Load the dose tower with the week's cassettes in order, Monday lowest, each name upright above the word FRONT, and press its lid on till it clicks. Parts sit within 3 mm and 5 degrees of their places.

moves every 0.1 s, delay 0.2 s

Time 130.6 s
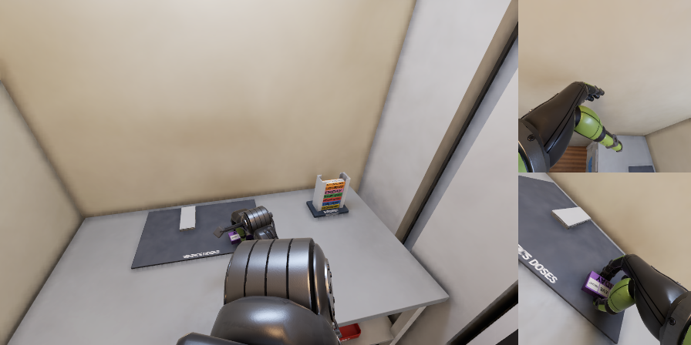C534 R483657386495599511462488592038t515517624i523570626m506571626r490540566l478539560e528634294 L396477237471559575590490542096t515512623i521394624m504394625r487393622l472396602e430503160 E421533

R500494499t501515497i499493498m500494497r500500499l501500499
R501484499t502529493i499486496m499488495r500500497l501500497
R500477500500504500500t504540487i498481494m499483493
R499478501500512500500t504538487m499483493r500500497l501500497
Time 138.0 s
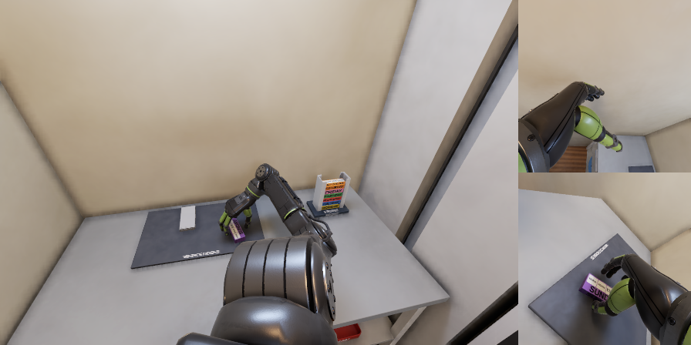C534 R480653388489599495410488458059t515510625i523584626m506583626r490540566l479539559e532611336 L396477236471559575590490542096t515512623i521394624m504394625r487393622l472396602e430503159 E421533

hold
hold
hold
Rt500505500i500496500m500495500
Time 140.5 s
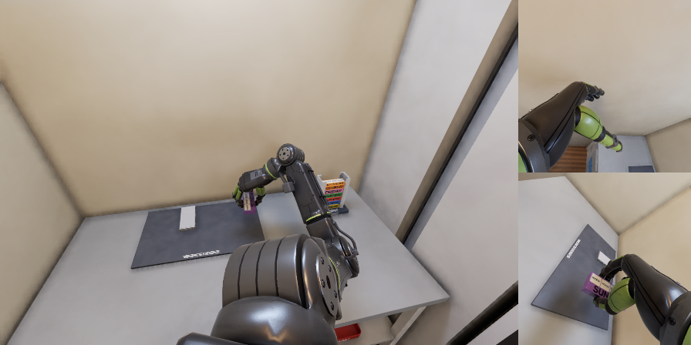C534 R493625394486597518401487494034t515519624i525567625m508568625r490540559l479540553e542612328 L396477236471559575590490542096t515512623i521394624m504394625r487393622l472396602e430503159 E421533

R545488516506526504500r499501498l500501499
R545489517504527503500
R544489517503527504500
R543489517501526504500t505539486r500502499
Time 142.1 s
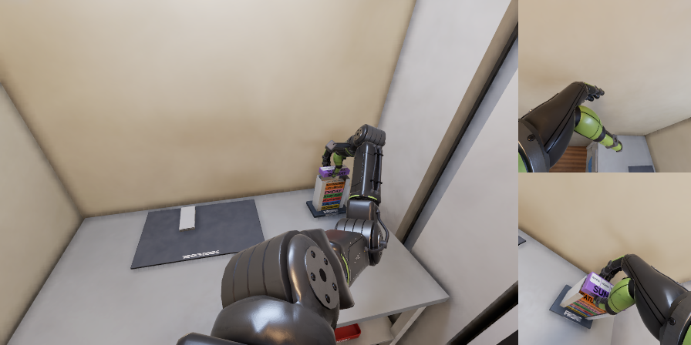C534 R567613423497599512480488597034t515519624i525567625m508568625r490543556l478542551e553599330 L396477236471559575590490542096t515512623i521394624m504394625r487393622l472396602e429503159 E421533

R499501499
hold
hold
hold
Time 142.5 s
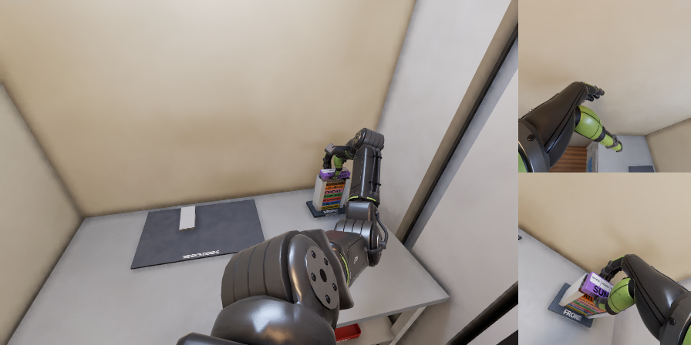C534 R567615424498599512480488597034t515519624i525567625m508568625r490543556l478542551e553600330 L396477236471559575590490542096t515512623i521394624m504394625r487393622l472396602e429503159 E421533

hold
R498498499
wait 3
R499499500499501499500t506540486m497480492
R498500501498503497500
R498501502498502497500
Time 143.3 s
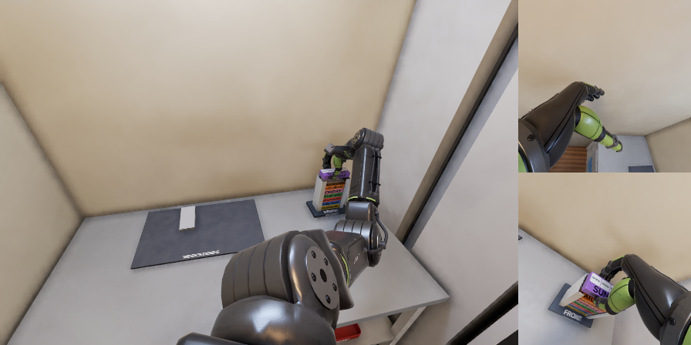C534 R567615424498599512480488597034t515519624i525567625m508568625r490543556l478542551e553600330 L396477236471559575590490542096t515512623i521394624m504394625r487393622l472396602e429503159 E421533

R498503501499501498500
R499504499
R499504499t502540486m501482492
R499504499
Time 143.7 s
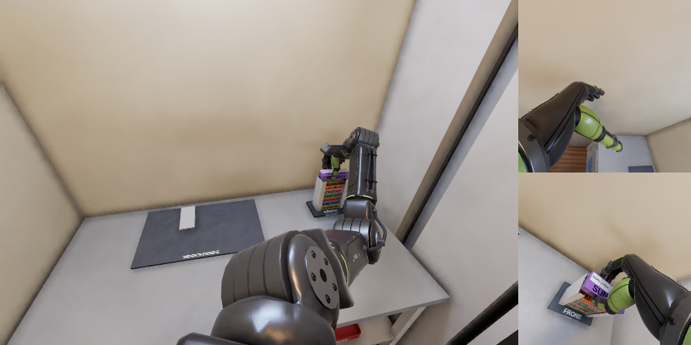C534 R567617425502600509483491598034t518518625i524568625m505566625r490543556l478542551e553599331 L396477236471559575590490542096t515512623i521394624m504394625r487393622l472396602e429503159 E421533

R500505499
R500498499
R500498499t501540486
hold
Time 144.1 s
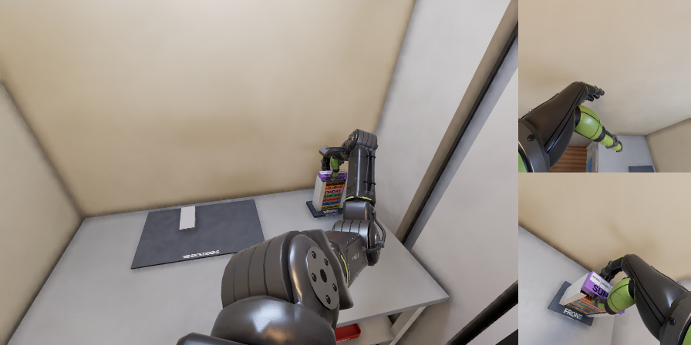C534 R567618425502599510483491598034t518518625i525568625m507567625r490543556l478542551e552600331 L396477236471559575590490542096t515512623i521394624m504394625r487393622l472396602e429503160 E421533

hold
hold
hold
R499496499
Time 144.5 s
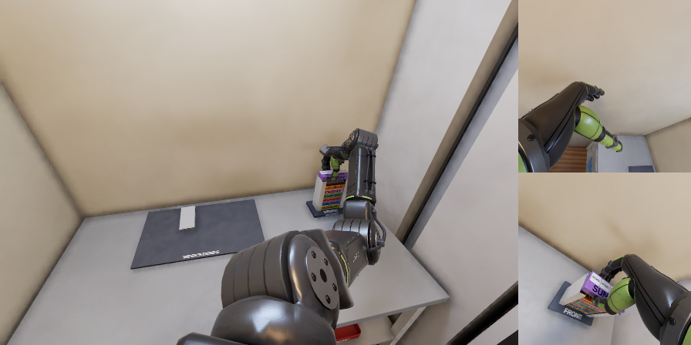C534 R567618425502600509483491598034t517518625i525567625m507567625r490543556l478542551e553600330 L396477236471559575590490542096t515512623i521394624m504394625r487393622l472396602e429503159 E421533

R499494499
R500493499500500500500
R500494499
Rt501540486
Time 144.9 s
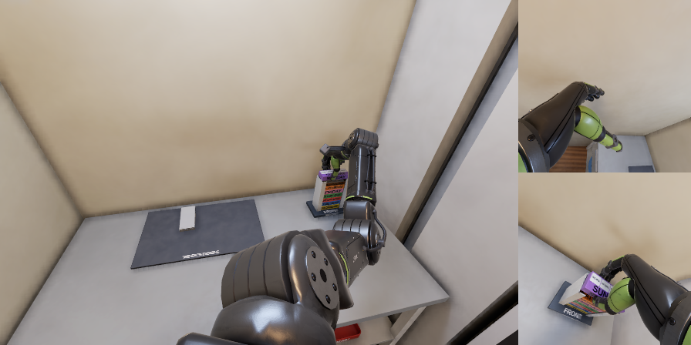C534 R567617424502600509483491598034t517518625i525567625m507567625r490543556l478542551e553600330 L396477236471559575590490542096t515512623i521394624m504394625r487393622l472396602e429503159 E421533

hold
R499498499
hold
hold
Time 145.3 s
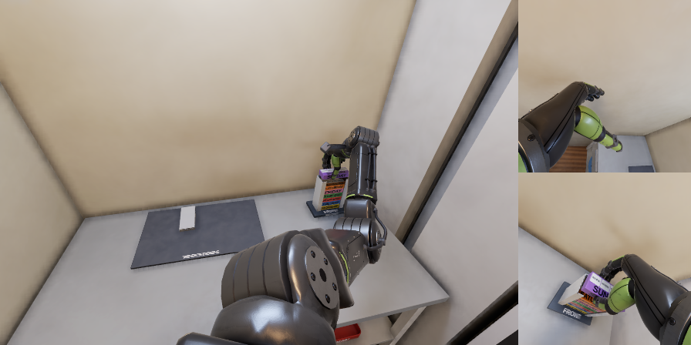C534 R567616425502600509483491598034t515519624i525567625m508567625r490543556l478542551e553599331 L396477236471559575590490542096t515512623i521394624m504394625r487393622l472396602e429503159 E421533

R500499499499498500500
R501500499499495500500
R501502499
R500504499
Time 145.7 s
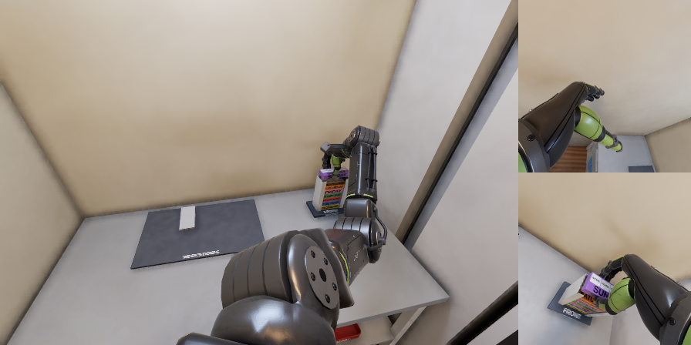C534 R567616425502600509482492598034t515519624i525567625m508568625r490543556l478542551e553598331 L396477236471559575590490542096t515512623i521394624m504394625r487393622l472396602e429503159 E421533

R499504499
R499504499
R499504499
R499504499
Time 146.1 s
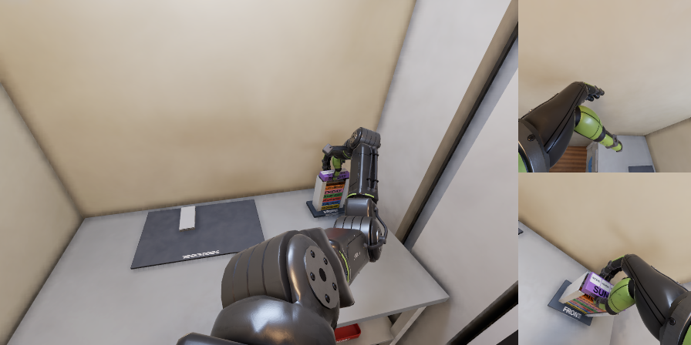C534 R567618425501600508478492597034t515519624i525567625m508568625r490543556l478542551e553598331 L396477236471559575590490542096t515512623i521394624m504394625r487393622l472396602e429503159 E421533

R499505499
R500505499
R500504499
R500504499
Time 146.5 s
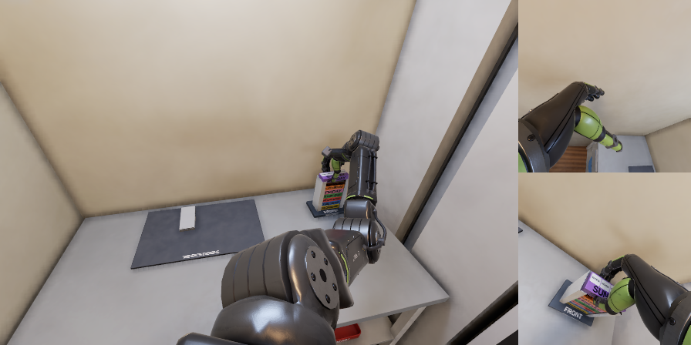C534 R567620425501600508479492597034t515519624i525567625m507567625r490543556l478542551e553599331 L396477236471559575590490542096t515512623i521394624m504394625r487393622l472396602e429503159 E421533

R499504499
R499504499
R499504499
R499503499
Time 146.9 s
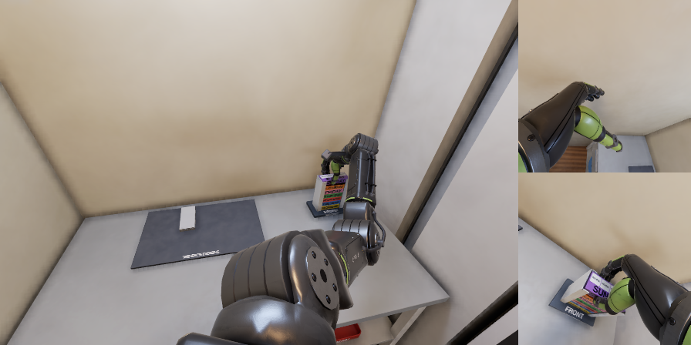C534 R567622425501600508479492597034t516519624i525567625m508567625r490543556l478542551e552600330 L396477236471559575590490542096t515512623i521394624m504394625r487393622l472396602e430503159 E421533

R499501499
hold
hold
Rt501521495i498490497m499490496
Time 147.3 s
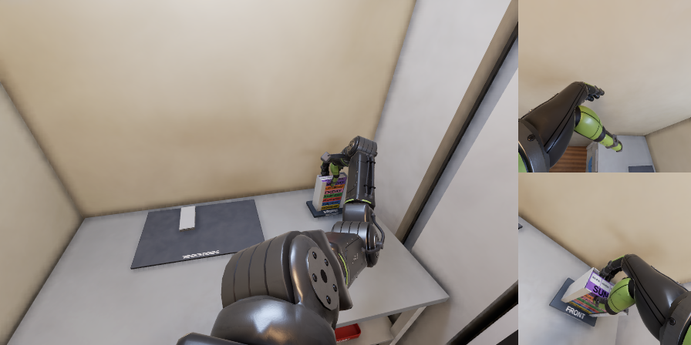C534 R567624425501600508479492597034t516519624i525567625m507567625r490543556l478542551e552601330 L396477236471559575590490542096t515512623i521394624m504394625r487393622l472396602e429503159 E421533

Rt501500500i500499500m500499500
R500498499t500498500i500502500m500502500
R500496499t500497500i500504500m500504500
R499488498t499493500i500511500m500511500r500499502l500499502
R497479498t499482499i500522499m500522499r500496503l500498504
R492470498501498499500t500487500i499518500m499518500r500499505l500499503
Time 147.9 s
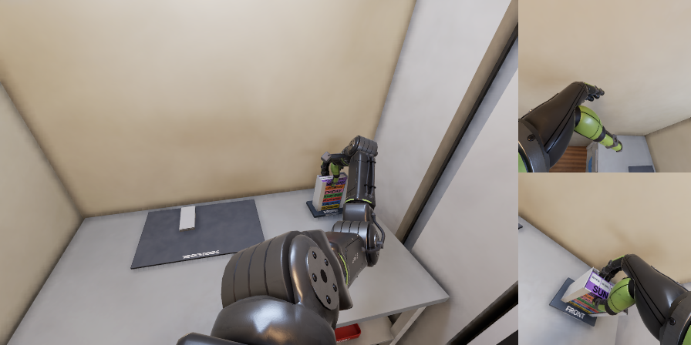C534 R567623425501600508479492597041t516515625i525571626m507571626r490543556l478542551e552600330 L396477236471559575590490542096t515512623i521394624m504394625r487393622l472396602e429503159 E421533

R484467497502495499500t500494500r500499503l501498503
R469477495504492498500i499502500r500501505l501498503
R455492493507489497500t500502500l501499503
R448501491508487497500r500501503
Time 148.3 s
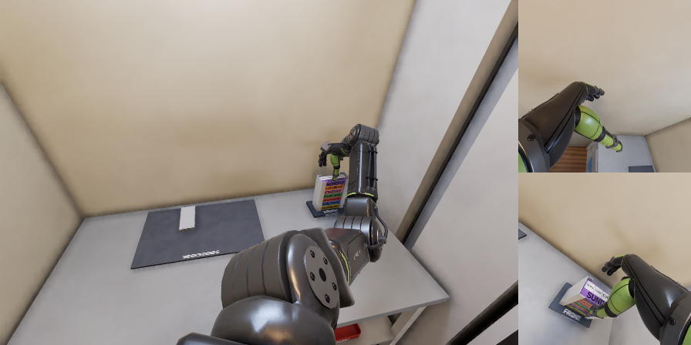C534 R564613424502599510475491596075t515501624i524591626m507591625r490541560l478540555e553598331 L396477236471559575590490542096t515512623i521394624m504394625r487393622l472396602e429503159 E421533

R448505491508486497500r500500502l500500501
R449508491508485497500l500500501
R449509491508483498500r500499501
R449509491507483498500r500499501l500501501
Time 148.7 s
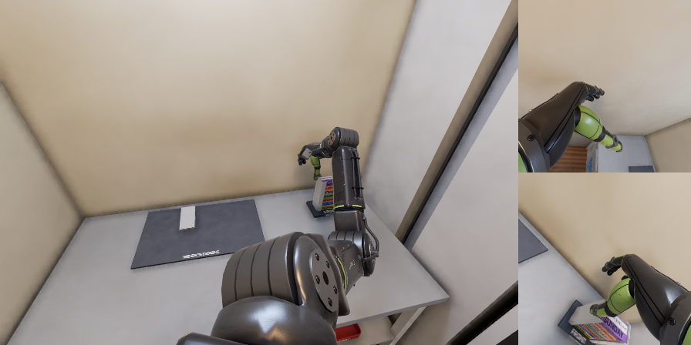C534 R543612422504598522457482589073t515503624i524591625m506591626r490541565l479538558e549607327 L396477236471559575590490542096t515512623i521394624m504394625r487393622l472396602e430503159 E421533

R450510492506483498500
R451509492504482498500
R452508492503482498500
R452507492502482498500
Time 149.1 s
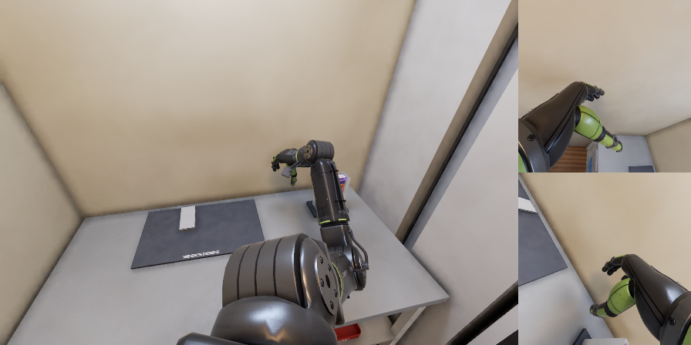C534 R518617418501594534433476570073t515503624i524591625m506591626r490540566l478539559e544614323 L396477236471559575590490542096t515512623i521394624m504394625r487393622l472396602e430503159 E421533

R452508492501482498500
R453507493500482498500
R453507493499482498500
R452507493497482497500
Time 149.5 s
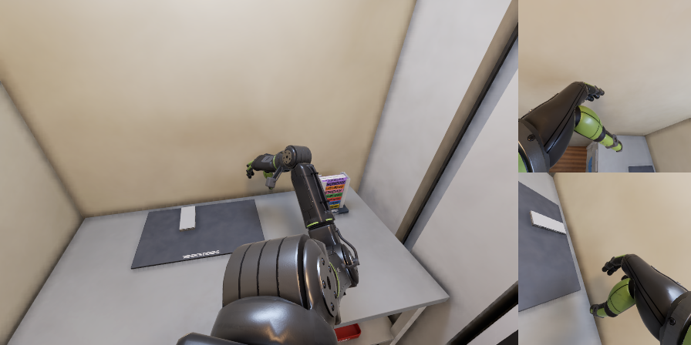C534 R499620416496593535417477551073t515503624i524591625m506591626r490540566l478539560e541615325 L396477236471559575590490542096t515512623i521394624m504394625r487393622l472396602e430503159 E421533

R452508494496483497500
R453507494495483497500
R453507493494483497500
R452507493493484497500
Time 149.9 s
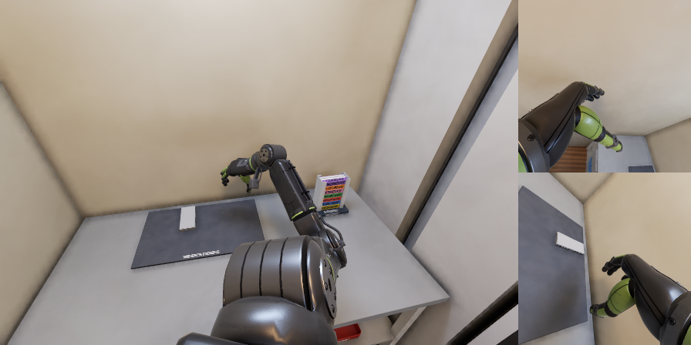C534 R478624413491595530406482528073t515503624i524591625m506591626r490540566l478539560e536611333 L396477236471559575590490542096t515512623i521394624m504394625r487393622l472396602e430503159 E421533

R451507494493484496500
R450508494492485496500e462480525
R451511494492486496500
R456514495493487496500
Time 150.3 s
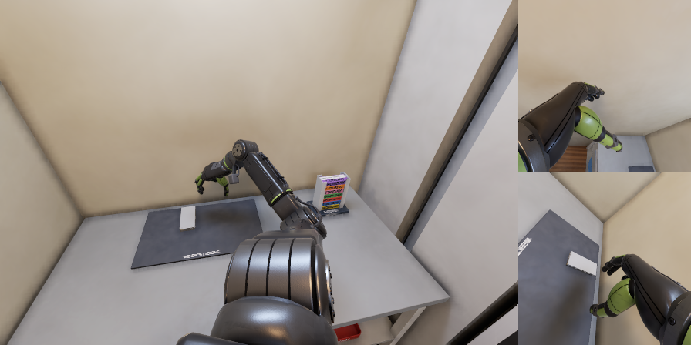C534 R456629410491598517401490504073t515503624i524591625m506591626r490540566l478539560e525603345 L396477236471559575590490542096t515512623i521394624m504394625r487393622l472396602e430503159 E421533

R462517496493489497500
R471521496494491498500
R480525497496492498500
R489523497498495498500
